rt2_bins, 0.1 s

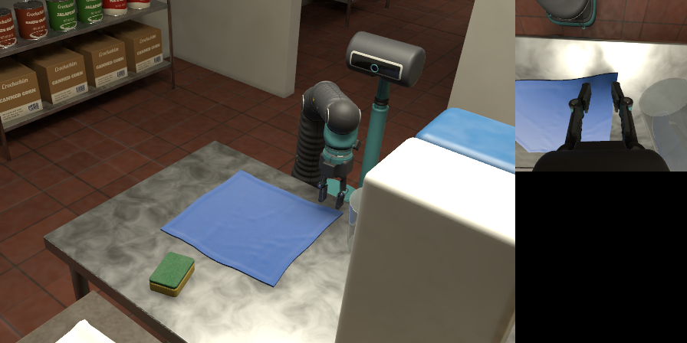R 372 262 944, 1 0 -100, -8 100 0, 34. Camera 1377 789 1769, -66 -50 -56, -63 78 4

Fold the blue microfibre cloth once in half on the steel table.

0 128 128 126 128 128 128 164
